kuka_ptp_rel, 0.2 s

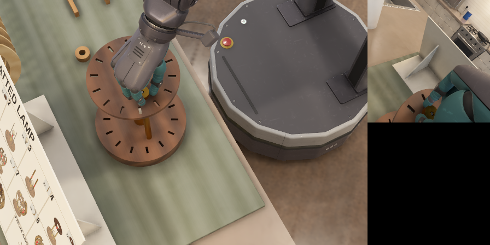R joints -27 108 152 -2 -72 7, 680 331 1170, -4 3 -100, 94 35 -2, 0, tips 18 35 120, 17 64 122, 6 35 81, -8 30 74, -17 32 65. Torso joints 680. Base. Camera 835 809 2163, -17 -37 -91, -90 44 -1

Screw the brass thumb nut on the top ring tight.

GRIP(11.8)
SET_thumb({thumb_x -0.7, thumb_y -4.3, thumb_z 0.2})
SET_index({index_x 0.2, index_y 3.8, index_z 0.7})
